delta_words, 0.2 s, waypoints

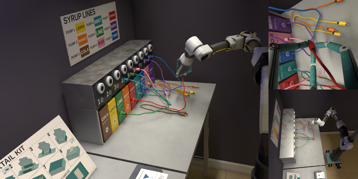R 232 632 1589, -24 81 53, 30 58 -76, 11, tips 0 -18 197, 8 5 197, -7 4 198. Base. Camera 1681, -4 41 91, 99 10 0

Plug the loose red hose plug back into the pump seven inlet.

R left 50 up 60 away 20 tipaway 10 ccw 20 tipleft 2 open 10t500519493i471484485m528484485 B500501500
